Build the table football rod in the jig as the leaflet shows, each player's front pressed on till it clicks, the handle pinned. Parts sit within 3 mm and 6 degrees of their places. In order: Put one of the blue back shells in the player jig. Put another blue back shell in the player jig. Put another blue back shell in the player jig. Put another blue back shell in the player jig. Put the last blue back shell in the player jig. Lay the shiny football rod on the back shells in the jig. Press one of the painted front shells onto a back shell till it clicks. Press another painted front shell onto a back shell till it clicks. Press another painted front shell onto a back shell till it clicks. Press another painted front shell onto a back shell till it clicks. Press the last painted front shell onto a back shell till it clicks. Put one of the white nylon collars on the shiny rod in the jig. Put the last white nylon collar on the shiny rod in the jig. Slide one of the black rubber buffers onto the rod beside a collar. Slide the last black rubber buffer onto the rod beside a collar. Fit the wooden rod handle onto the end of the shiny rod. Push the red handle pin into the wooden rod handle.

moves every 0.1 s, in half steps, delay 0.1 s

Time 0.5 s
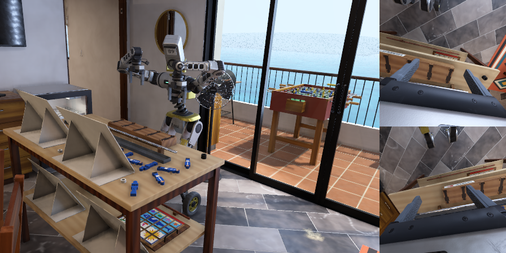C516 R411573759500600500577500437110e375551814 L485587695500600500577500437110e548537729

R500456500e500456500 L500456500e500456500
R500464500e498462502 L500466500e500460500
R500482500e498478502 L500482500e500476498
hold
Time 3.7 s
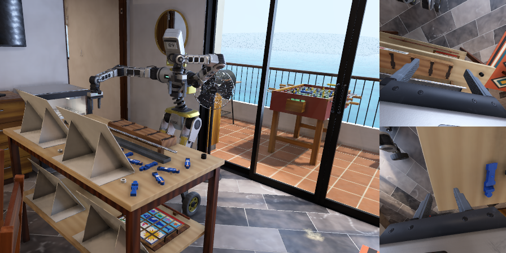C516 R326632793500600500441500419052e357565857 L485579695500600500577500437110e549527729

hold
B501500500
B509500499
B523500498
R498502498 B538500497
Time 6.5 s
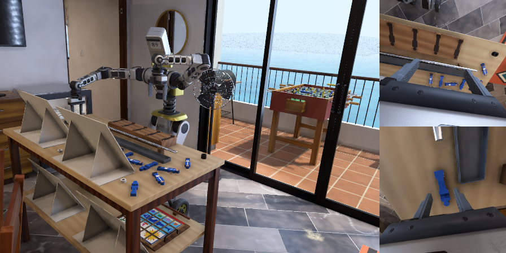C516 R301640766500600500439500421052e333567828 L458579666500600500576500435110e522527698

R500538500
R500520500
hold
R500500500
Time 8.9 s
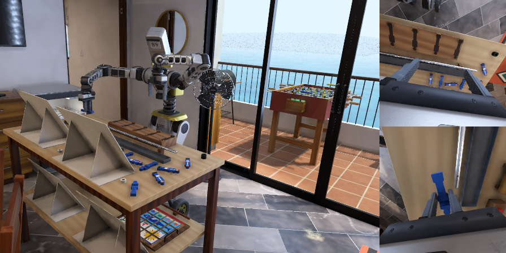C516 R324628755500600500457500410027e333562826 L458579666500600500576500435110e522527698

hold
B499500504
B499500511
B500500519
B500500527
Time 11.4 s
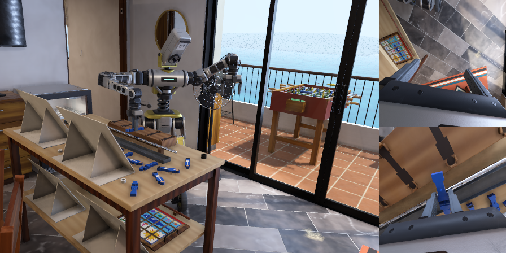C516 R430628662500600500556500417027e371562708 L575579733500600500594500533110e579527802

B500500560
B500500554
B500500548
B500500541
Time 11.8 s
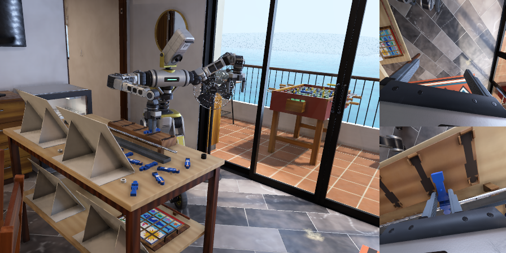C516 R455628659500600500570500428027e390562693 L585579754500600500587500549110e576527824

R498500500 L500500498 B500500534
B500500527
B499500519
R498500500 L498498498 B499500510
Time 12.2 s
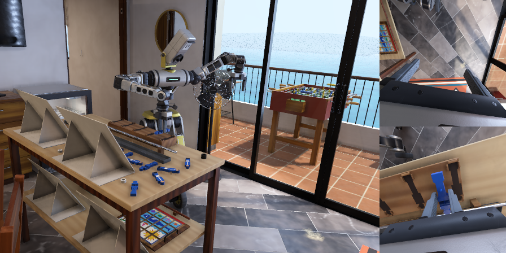C516 R469628659500600500577500436027e403562686 L589579767500600500582500558110e573527838

hold
hold
hold
hold
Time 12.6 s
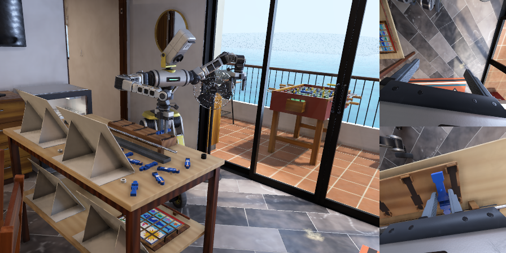C516 R469628659500600500577500436027e403562686 L589579768500600500581500558110e572527838

hold
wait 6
R515510489
R529520478
R533524476
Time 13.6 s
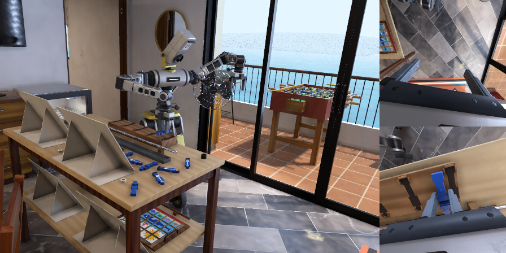C516 R472630657500600500577500436027e407563685 L589579768500600500581500558110e572527838

R527524480
R517522489
R506520496
hold
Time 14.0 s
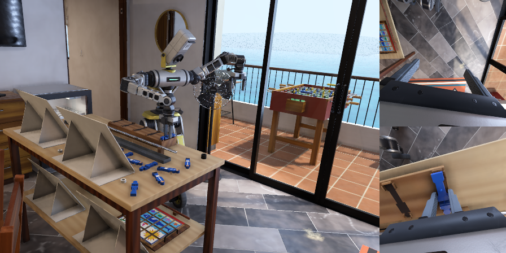C516 R476634654500600500577500436027e412565684 L589579768500600500581500558110e572527838

hold
hold
R500502500500500500519
hold
hold
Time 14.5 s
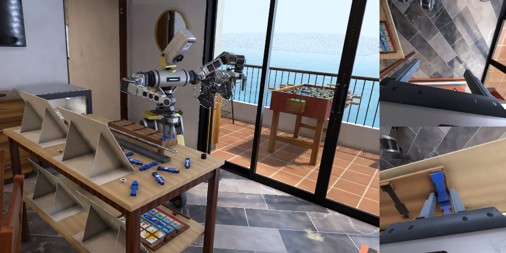C516 R476635654500600500577500436046e412566684 L589579768500600500581500558110e572527838

hold
R500490500
R500470500
R500460500
R500462500
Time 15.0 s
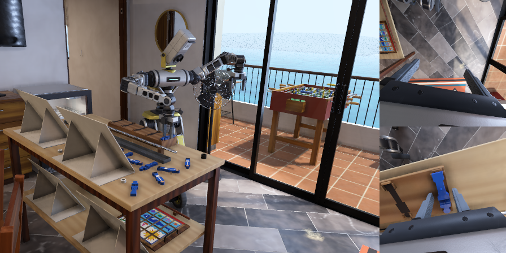C516 R476632654500600500577500436046e411565684 L589579768500600500581500558110e572527838

R498474500
hold
R500498500
hold
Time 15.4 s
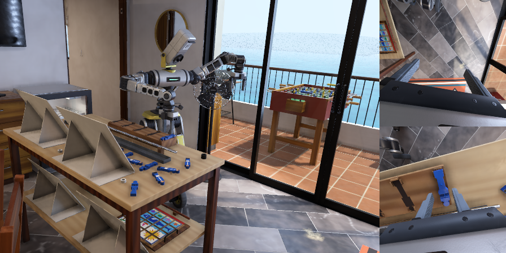C516 R476627654500600500577500436046e411563685 L589579768500600500581500558110e572527838

hold
R472502496500504502506
R442502493500510504500
R411502487500516506500
R391504484500520508500
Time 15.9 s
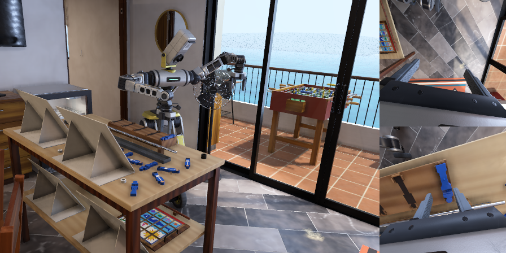C516 R468627653498600500574501433052e403563686 L589579768500600500581500558110e572527838

R381504483500522508500
R379504483500524508500
R379504483498524508500e430496532
R379504483497522510500
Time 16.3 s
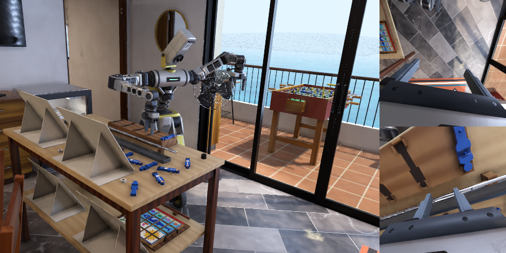C516 R442628649493600500561504421052e386563692 L589579768500600500581500558110e572527838

R379504483497522510500
R379504483498522508500
R379504483498522508500
R379504481495522510500
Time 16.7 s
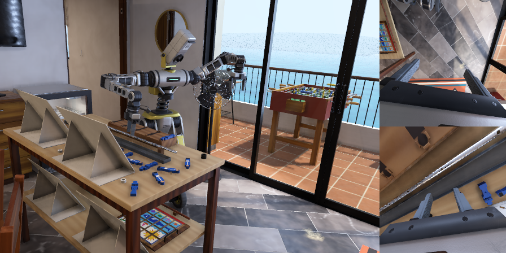C516 R416629646487599500547506412052e374564700 L589579768500600500581500558110e572527838

R379504481495522510500
R379504483496522508500
R379504483496522508500
R379504483493522510500
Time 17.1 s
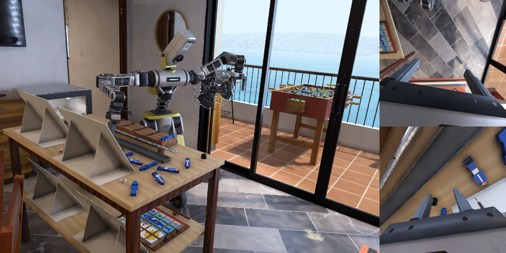C516 R393629642481598499533506406052e368565705 L589579768500600500581500558110e572527838

R379504483493522510500
R379504483494522508500
R383504481494522508500
R391504484494520508500
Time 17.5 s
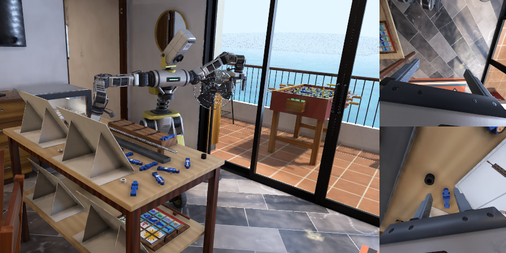C516 R364630638475597499515503401052e364566709 L589579768500600500581500558110e572527838

R419502487496514508500
R446500493498510506500
R474500495
hold
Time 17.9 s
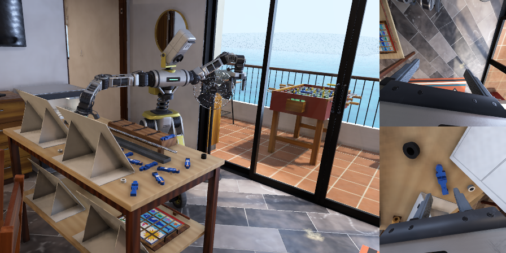C516 R348631636471596499504501400052e365567708 L589579768500600500581500558110e572527838

hold
hold
R500500500
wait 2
R500500500494518500500
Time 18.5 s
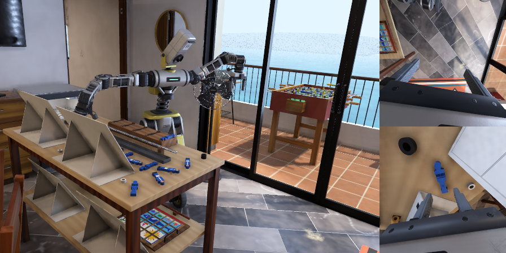C516 R347631636471596499505500400052e366567708 L589579768500600500581500558110e572527838

R500500500486538499500
R500500500482554499500
R500500500482562499500
R502500500480566501500
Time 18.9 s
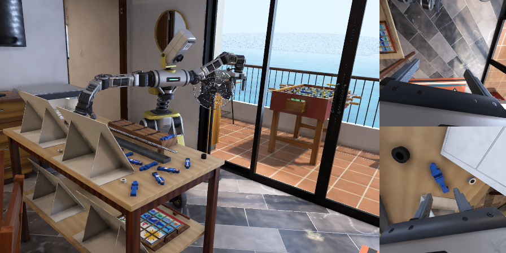C516 R347631636471596498480492402052e365567708 L589579768500600500581500558110e572527838

R502500500480566501500
R500500500480566499500
R500500500478566499500
R500500500478566499500
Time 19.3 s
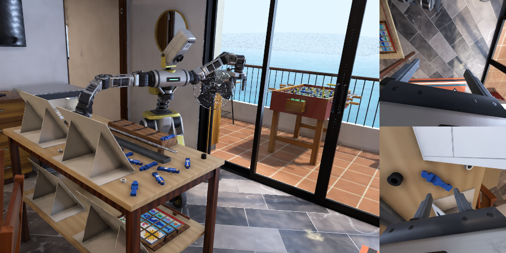C516 R347631636470595499437480425052e365567708 L589579768500600500581500558110e572527838

R500500500480566499500
R500500500480566499500
R502500500480566501500
R500500502480566501500
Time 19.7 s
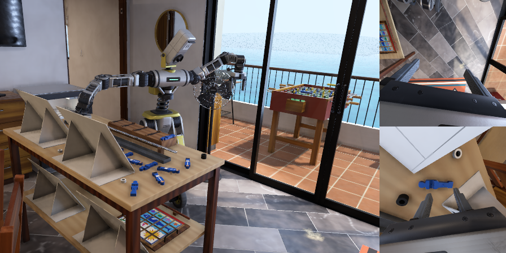C516 R348631636470595499410472468052e365567708 L589579768500600500581500558110e572527838

R500500500478566499500
R500500500478566499500
R500500500480566499500
R500500500480568499500
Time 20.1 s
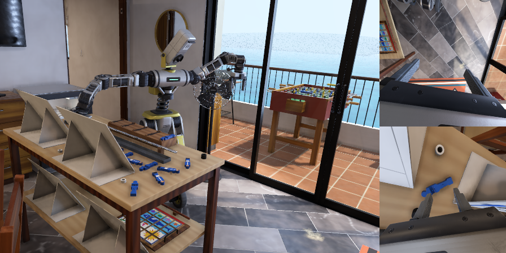C516 R348631636470595499406471519052e365567708 L589579768500600500581500558110e572527838

R500500500480568499500
R500500500480566499500
R500500500480566501500e498494500
R500500500478566501500
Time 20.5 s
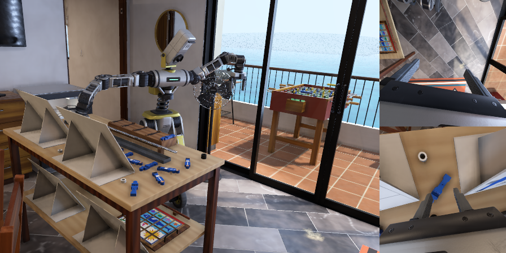C516 R347631636470596500432479570052e366567708 L589579768500600500581500558110e572526838

R502500500478566499500
R500502502480566499500
R500500500480564499500
R500500500484552499500
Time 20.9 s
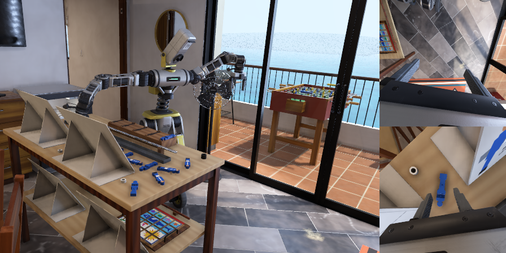C516 R348631636470596499468491594052e365567708 L589579768500600500581500558110e573526838

R500500500490536499500
R500500500494518500500
hold
hold
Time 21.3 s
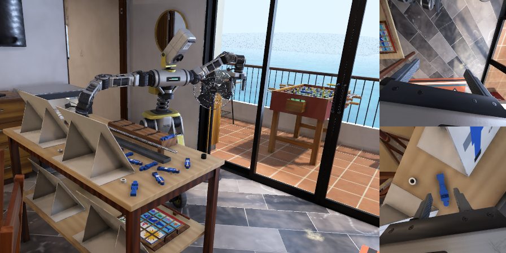C516 R348631636471596499496500600052e365567708 L589579768500600500581500558110e573526838

hold
hold
R500518500
R500538498
R500554496
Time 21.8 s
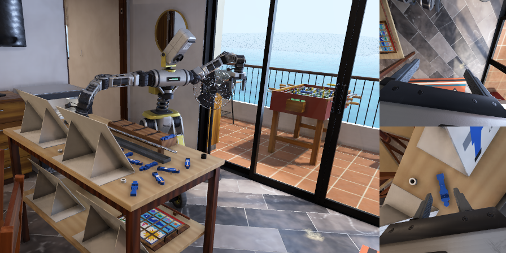C516 R348632636471596499496500600052e365567708 L589579768500600500581500558110e573526838

R500560498
R500552500
R500538500
R500520500
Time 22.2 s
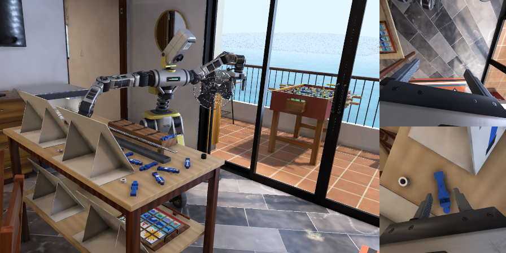C516 R348644636471596499496500600052e368569705 L589579768500600500581500558110e573526838

R500506500
hold
R500498500500500500460
R500500500500500500460
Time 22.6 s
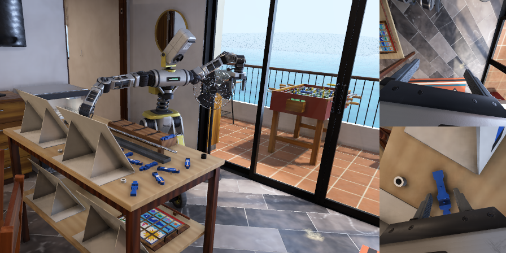C516 R348647636471596499495500600052e369570704 L589579768500600500581500558110e573526838

R500500500500500500460
hold
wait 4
R502476500502496500500
R508450502504486498500
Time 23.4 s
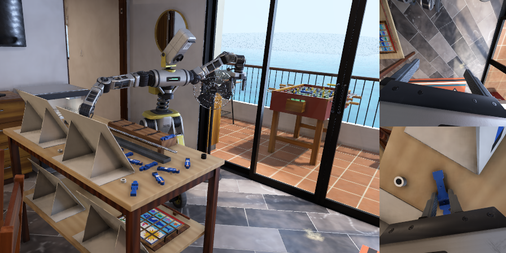C516 R348647636471596499495500600027e369570704 L589579768500600500581500558110e573526838

R522440509512466495500
R531444516520448493500
R539452516522438493500
R545460519521434491500
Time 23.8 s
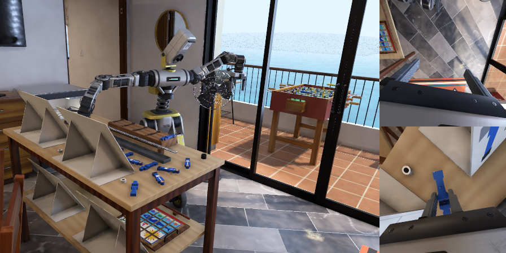C516 R352635638474596500472492596027e365567708 L589579768500600500581500558110e573526838

R549470521521434489500
R553480523521434489500
R557488525519434489500
R559492525517434489500
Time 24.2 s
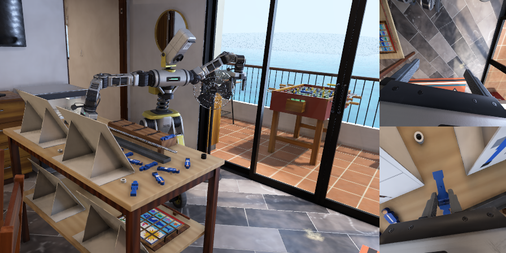C516 R362628642479598503430483569027e363566711 L589579768500600500581500558110e573526838

R561496528517434487500
R563500528515434487500
R563502528515434487500
R563502528513434487500
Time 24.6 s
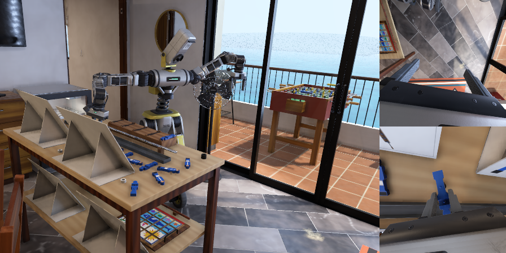C516 R375627648485599506404484524027e361565713 L589579768500600500581500558110e573526838

R563500526513432485500
R563500528511432485500
R563500528509434484500
R563500528509434484500
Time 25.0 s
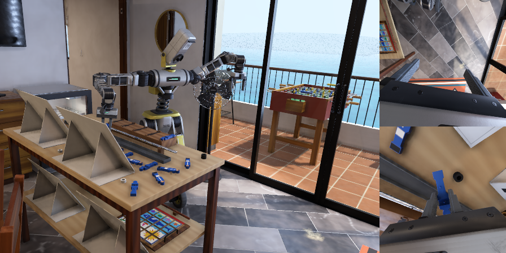C516 R388627654492599509404494474027e361565713 L589579768500600500581500558110e573526838

R563500526509434482500
R563500526507434482500
R563500528505434482500
R563500528505432482500
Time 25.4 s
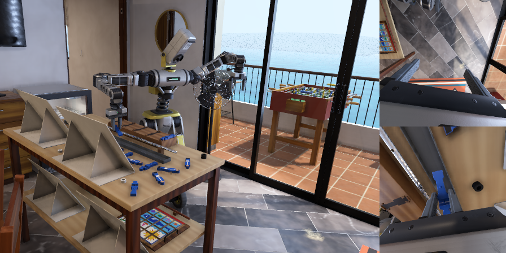C516 R402627659498599512428507431027e362565712 L589579768500600500581500558110e573526838

R563500528503432482500
R563500528501434480500
R561500528501434480500
R561500528501434480500
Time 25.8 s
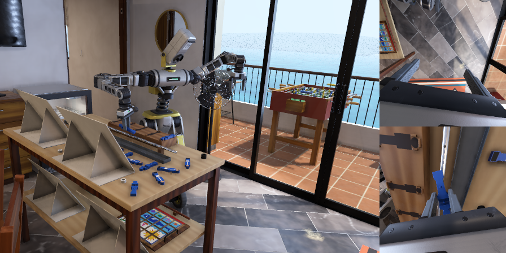C516 R415627665505599515472516405027e364566710 L589579768500600500581500558110e573526838

R563500528499434480500
R563498526497434480500e517496483 Le500500500
R563498528497434478500
R563498526495436478500
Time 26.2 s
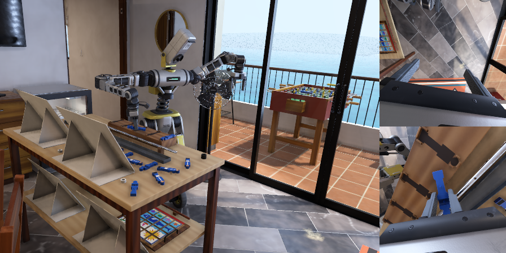C516 R430627672511598519529515406027e368566705 L589579768500600500581500558110e573526838

R561502528495436478500
R559500525495438478500
R545498521495452482500
R531498514497468488500
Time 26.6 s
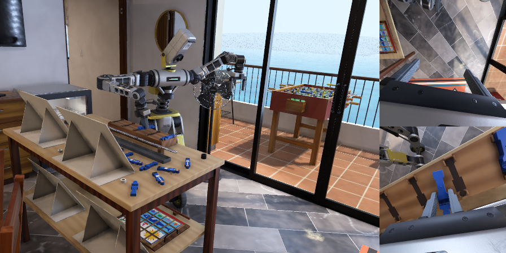C516 R442627677517596522567505426027e371567702 L589579768500600500581500558110e573526838

R516500507498484494500
hold
hold
hold
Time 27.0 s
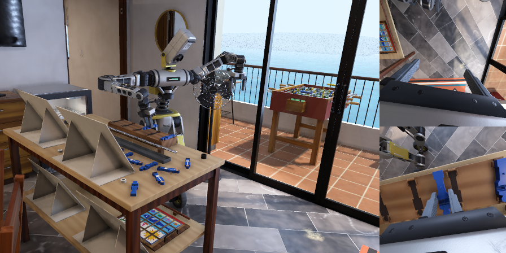C516 R446627679519595523577500436027e373567701 L589579768500600500581500558110e573526838

hold
R513508487
R528518474
R532524472500500502500
R525526477
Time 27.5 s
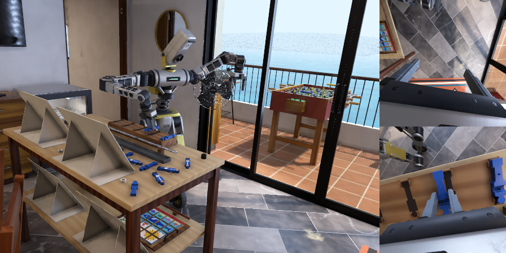C516 R450630675519595523577500436027e376568699 L589579768500600500581500558110e573526838

R515522487
R504518494
R500510498
R500504500
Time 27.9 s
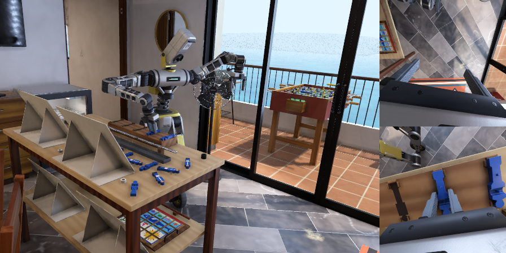C516 R453634673519596523577500436027e380570696 L589579768500600500581500558110e573526838

hold
hold
R500502500500500500519
hold
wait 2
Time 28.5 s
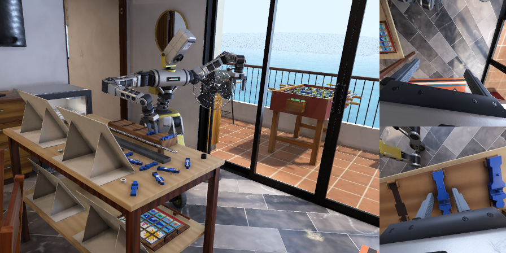C516 R453634673519596523577500436046e380570696 L589579768500600500581500558110e573526838

R500486500
R500464500
R492454492500514502506
R477460477498536506500
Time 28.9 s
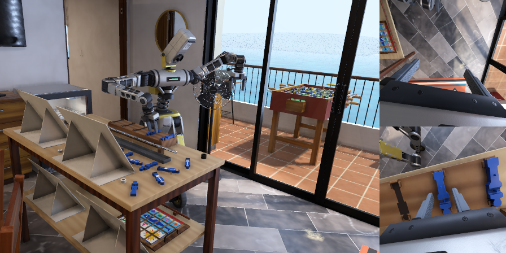C516 R452629673519596522576500435046e379568696 L589579768500600500581500558110e573526838

R464470464496554506500
R458482458496562506500
R458488456498564504500
R458490456498566502500
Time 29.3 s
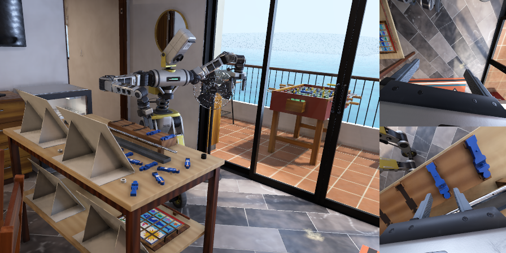C516 R446624666521597513550501414052e375567699 L589579768500600500581500558110e573526838

R458490458498566500500
R458490458498566500500
R458490458498564498500
R458490458498564494500
